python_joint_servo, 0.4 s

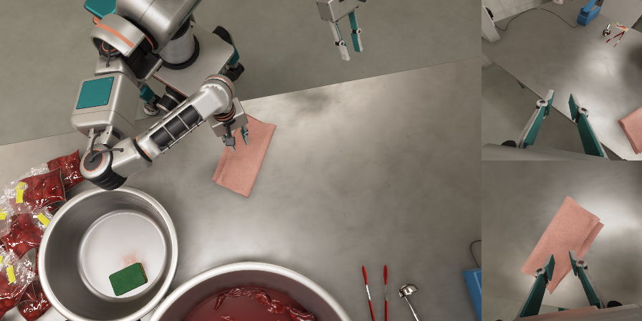R joints 132 59 -85 127 -126 119 61, 547 -294 73, 27 -3 -96, -53 -84 -12, 36. L joints 143 34 -92 109 -124 87 35, 686 95 191, 63 -22 -74, -33 -94 0, 36. Torso joints 128. Camera 748 -588 1219, -14 21 -97, 83 55 0
right.servo_j([2.308, 1.031, -1.490, 2.214, -2.192, 2.070, 1.061])
right.gripper.move(0.036)
left.servo_j([2.494, 0.602, -1.602, 1.910, -2.162, 1.515, 0.610])
left.gripper.move(0.036)
torso.move(0.128)

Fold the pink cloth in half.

right.servo_j([2.279, 1.178, -1.504, 2.011, -2.204, 2.221, 1.302])
right.gripper.move(0.033)
